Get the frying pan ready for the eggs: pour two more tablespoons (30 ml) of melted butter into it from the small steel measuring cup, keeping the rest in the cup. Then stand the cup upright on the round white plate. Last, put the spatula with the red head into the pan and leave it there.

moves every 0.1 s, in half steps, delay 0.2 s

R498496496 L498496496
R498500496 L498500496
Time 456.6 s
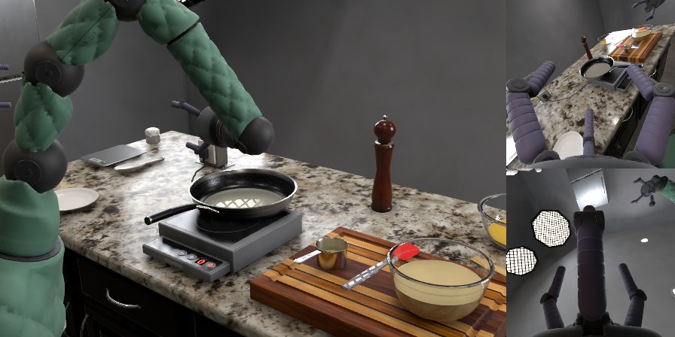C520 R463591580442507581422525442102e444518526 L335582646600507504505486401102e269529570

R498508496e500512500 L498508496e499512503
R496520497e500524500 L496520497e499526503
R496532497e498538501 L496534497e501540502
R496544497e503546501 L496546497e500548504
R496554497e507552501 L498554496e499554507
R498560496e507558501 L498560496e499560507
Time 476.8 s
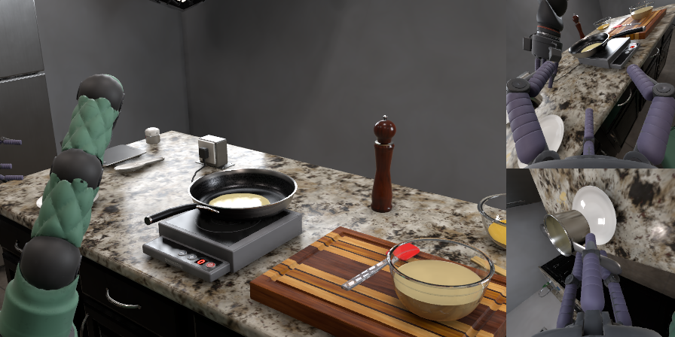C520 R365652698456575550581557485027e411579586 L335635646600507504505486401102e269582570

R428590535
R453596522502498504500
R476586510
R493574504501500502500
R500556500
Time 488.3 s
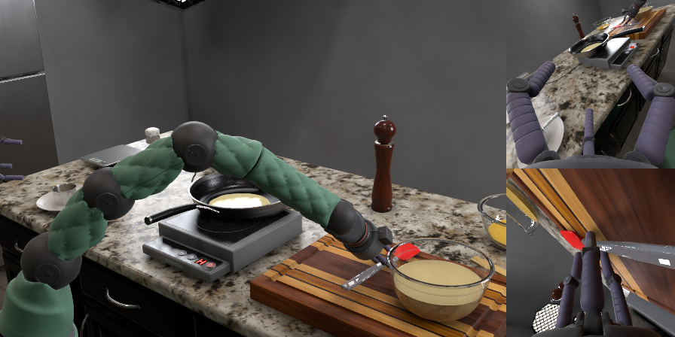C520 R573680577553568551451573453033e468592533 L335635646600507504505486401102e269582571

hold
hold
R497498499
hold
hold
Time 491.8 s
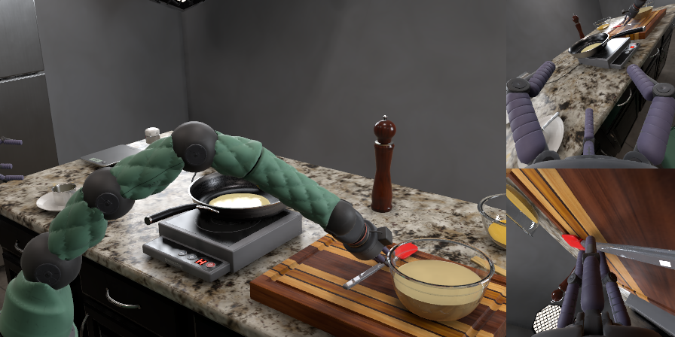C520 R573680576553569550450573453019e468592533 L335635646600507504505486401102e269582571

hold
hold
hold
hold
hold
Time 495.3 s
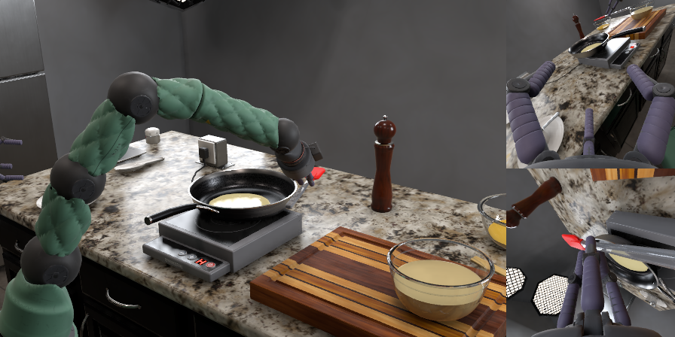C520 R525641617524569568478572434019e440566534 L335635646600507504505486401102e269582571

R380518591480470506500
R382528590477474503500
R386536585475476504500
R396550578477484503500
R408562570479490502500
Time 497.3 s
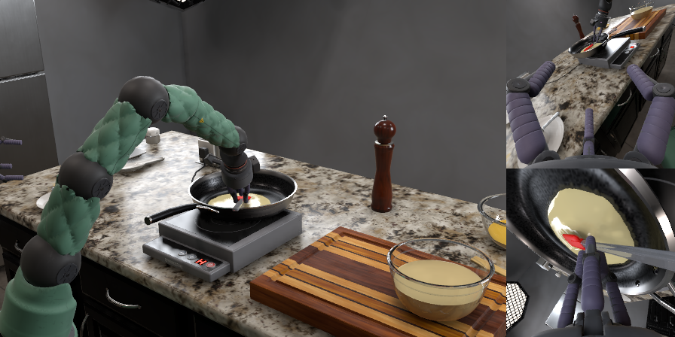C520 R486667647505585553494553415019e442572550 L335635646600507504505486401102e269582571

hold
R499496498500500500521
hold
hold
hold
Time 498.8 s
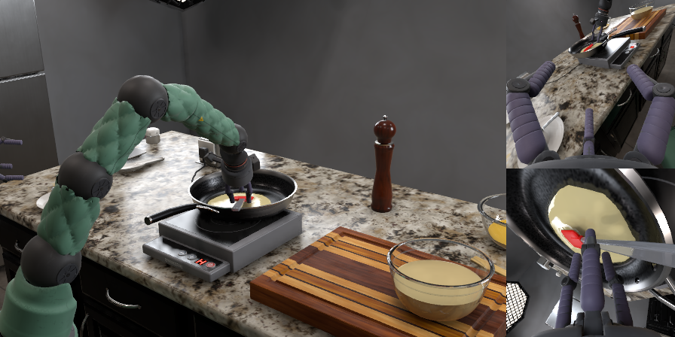C520 R486662646504585553494553415040e441571549 L335635646600507504505486401102e269581571

R479400450499500498537
R473396444
R470396441498498501540
R468402438498498501540
R469408440498498501540
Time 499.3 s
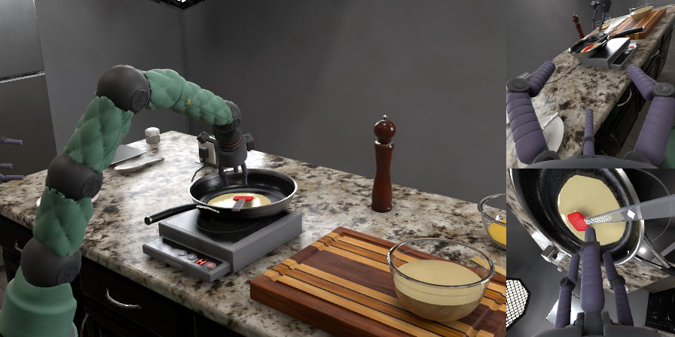C520 R482645637505585552494553415060e433563537 L335635646600507504504486401102e269582571

R469422444500500500523
R474436453
R480456465
R488470477
R494482488
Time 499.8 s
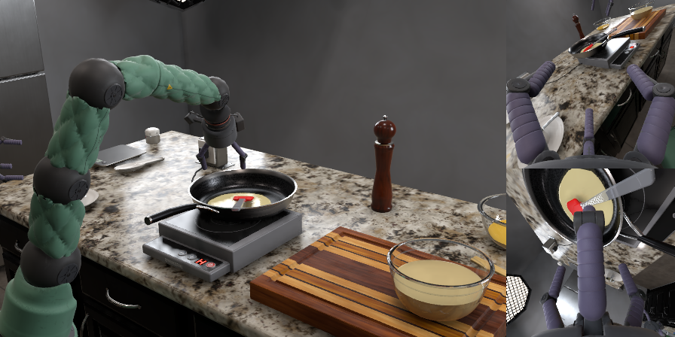C520 R476629627505585552494553415102e425558525 L335635646600507504505486401102e269582571

hold
hold
hold
hold
hold
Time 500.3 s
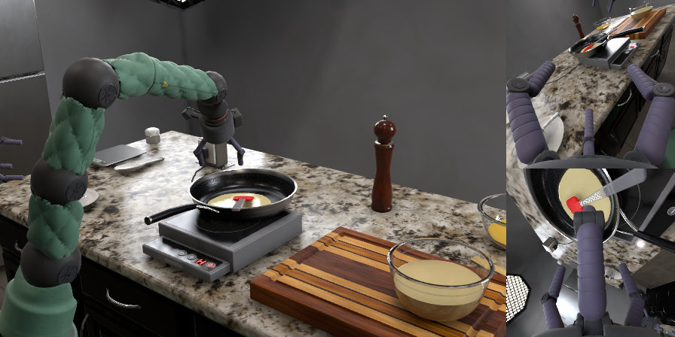C520 R476628626505585552494552415102e424558523 L335635646600507504505486401102e269582571

hold
hold
hold
hold
hold
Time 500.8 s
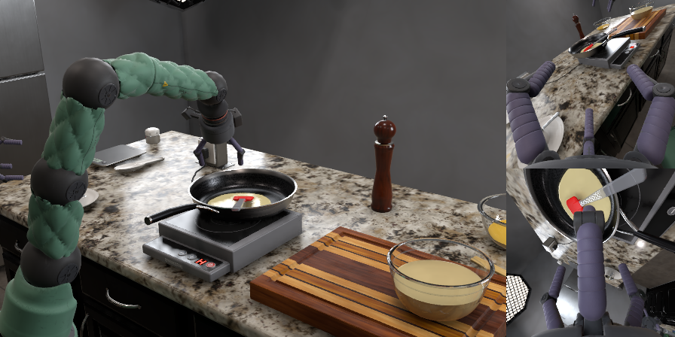C520 R476628626505585552494552415102e424558523 L335635646600507504505486401102e269582571

hold
hold
hold
hold
hold
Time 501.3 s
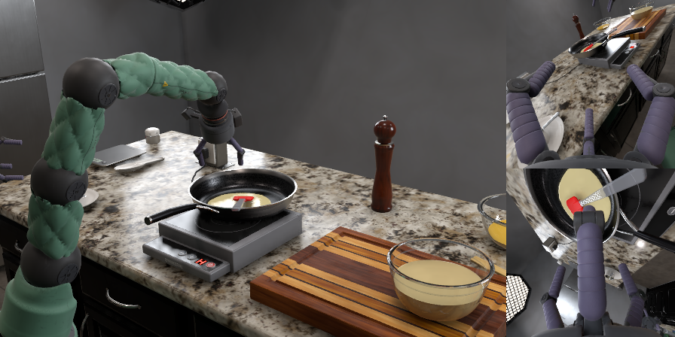C520 R476628626505585552494552415102e424558523 L335635646600507504505486401102e269582571

hold
hold
hold
hold
hold
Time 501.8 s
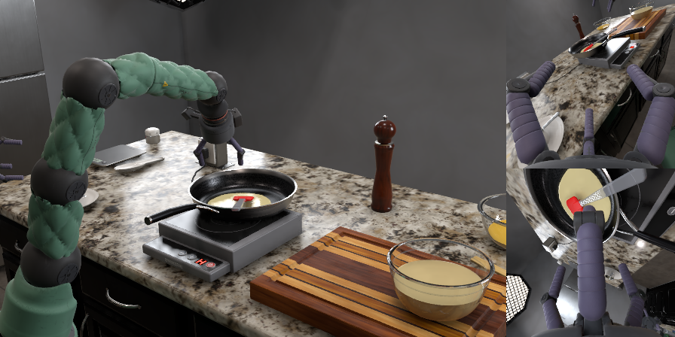C520 R476628626505585552494552415102e424558523 L335635646600507504505486401102e269582571

done
